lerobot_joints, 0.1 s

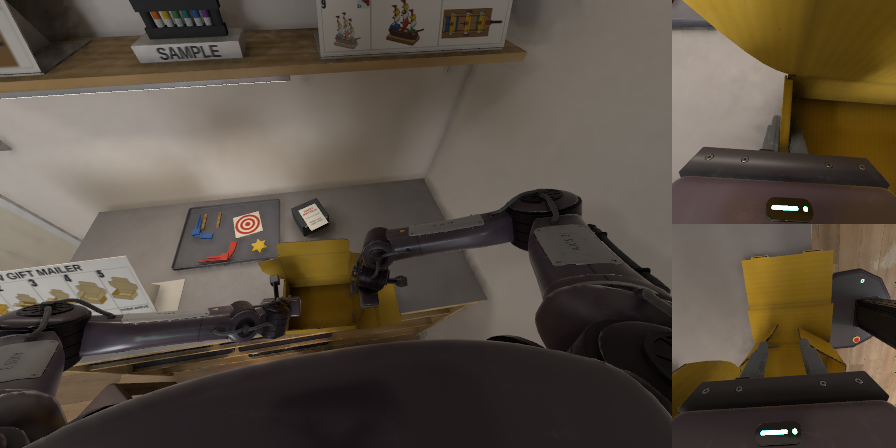R joints 66 38 -109 108 -61 -33 70, 341 -130 878, 8 -1 -100, -100 6 -8, 46. L joints 47 42 -111 104 -4 -60 -76, 379 118 831, 51 -1 -86, -7 -100 -3, 10. Torso joints 887. Base. Head -9 54. Camera 128 -10 1588, 57 -9 -82, -15 -99 0
{"right_j1.pos": 65.9, "right_j2.pos": 37.6, "right_j3.pos": -109.3, "right_j4.pos": 108.1, "right_j5.pos": -60.9, "right_j6.pos": -32.8, "right_j7.pos": 69.5, "right_grip.pos": 42, "left_j1.pos": 47.0, "left_j2.pos": 41.8, "left_j3.pos": -111.1, "left_j4.pos": 104.4, "left_j5.pos": -3.8, "left_j6.pos": -59.8, "left_j7.pos": -75.6, "left_grip.pos": 9, "t1.pos": 887.4, "forward.pos": 0.0, "left.pos": 0.0, "turn_left.pos": 0.0, "pan.pos": -8.6, "tilt.pos": 54.4}

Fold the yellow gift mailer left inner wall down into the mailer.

{"right_j1.pos": 65.7, "right_j2.pos": 37.6, "right_j3.pos": -109.4, "right_j4.pos": 107.8, "right_j5.pos": -60.5, "right_j6.pos": -32.8, "right_j7.pos": 69.3, "right_grip.pos": 42, "left_j1.pos": 48.1, "left_j2.pos": 40.3, "left_j3.pos": -114.2, "left_j4.pos": 103.7, "left_j5.pos": 0.8, "left_j6.pos": -61.2, "left_j7.pos": -76.7, "left_grip.pos": 8, "t1.pos": 887.7, "forward.pos": 0.0, "left.pos": 0.1, "turn_left.pos": 0.0, "pan.pos": -8.6, "tilt.pos": 54.4}
